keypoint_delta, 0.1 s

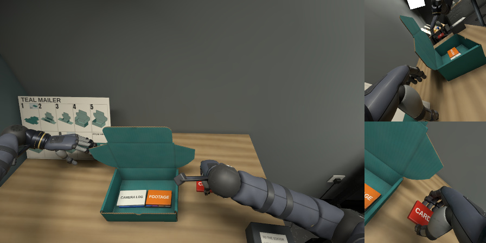R 81 542 310, 0 100 0, 0 0 100, 45, tips 15 15 124, 21 75 125, 4 74 125, -13 73 121, -28 80 109. L -392 538 414, 37 93 6, -91 37 -16, 80, tips 15 1 124, 21 -94 125, 4 -94 125, -12 -95 122, -28 -96 106. Base. Camera 1522, 0 64 77, 100 0 0

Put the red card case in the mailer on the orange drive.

R464499498500500515500500485t500521496i500489498m500493498r500498499l500498500 L500500500496502499504498501t500500500m500499500r500501500l500500500 B500500500
